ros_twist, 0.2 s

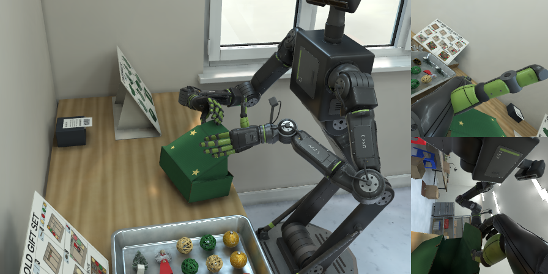R 439 -19 979, 20 93 -30, -76 34 55, 32, tips 14 23 124, 21 70 125, 4 70 126, -13 71 121, -28 73 110. L 460 151 1042, 62 -74 -27, -78 -62 -7, 96, tips 122 -1 32, 11 -104 124, 6 -141 114, -17 -140 103, -36 -120 89. Base. Camera 802 1416 1791, -20 -84 -51, -98 22 2

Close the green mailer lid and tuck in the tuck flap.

right_twist: {linear: {x: -0.002, y: 0.001, z: 0.000}, angular: {x: 0.00, y: 0.00, z: 0.00}}
right_gripper: {position: 0.017}
right_thumb: {thumb_x: 0.010, thumb_y: 0.008, thumb_z: 0.001}
right_index: {index_x: 0.000, index_y: 0.000, index_z: 0.000}
right_middle: {middle_x: 0.000, middle_y: 0.000, middle_z: 0.000}
right_ring: {ring_x: 0.000, ring_y: 0.000, ring_z: 0.000}
right_little: {little_x: 0.000, little_y: 0.000, little_z: 0.000}
left_twist: {linear: {x: 0.000, y: 0.000, z: 0.000}, angular: {x: 0.00, y: 0.00, z: 0.00}}
left_gripper: {position: 0.096}
left_thumb: {thumb_x: 0.000, thumb_y: 0.000, thumb_z: 0.000}
left_index: {index_x: 0.000, index_y: 0.000, index_z: 0.000}
left_middle: {middle_x: 0.000, middle_y: 0.000, middle_z: 0.000}
left_ring: {ring_x: 0.000, ring_y: 0.000, ring_z: 0.000}
left_little: {little_x: 0.000, little_y: 0.000, little_z: 0.000}
cmd_vel: {linear: {x: 0.000, y: 0.000}, angular: {z: 0.00}}
